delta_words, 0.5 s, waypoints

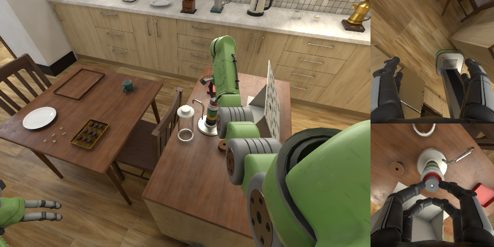R 157 593 656, 7 100 2, -33 0 94, 24, tips 18 -20 146, 18 20 146, -18 5 141, -18 -6 141. L -451 595 115, 0 100 0, 88 0 47, 126, tips 18 74 147, 18 -74 147, -18 -74 147, -18 74 147. Base. Head -28 50. Camera 796, 0 77 64, 100 0 0

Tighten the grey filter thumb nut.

R right 1 down 1 near 1 cw 7 close 13t500502500i500496499m500499500r500501500 L away 1 B500500500 E501500
